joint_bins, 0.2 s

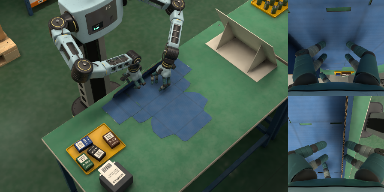R joints 80 17 -107 103 75 -73 -91, 363 0 852, 0 0 -100, -100 -2 0, 37, tips 19 -27 111, 19 27 111, -19 27 111, -19 -27 111. L joints 53 48 -79 99 -99 58 45, 440 115 826, 0 -42 -91, 100 0 0, 48, tips 19 33 131, 19 -32 131, -19 -32 131, -19 33 131. Torso joints 734. Base. Camera 1423 -817 2500, -46 39 -80, 65 76 -1

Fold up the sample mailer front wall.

128 129 127 135 126 127 134 84 128 128 128 128 128 128 128 128 128 128 128 128 128 128 128 128 128 128 128 158 128 128 128 128 128 128 128 128 128 128 128 128 128 128 128 128
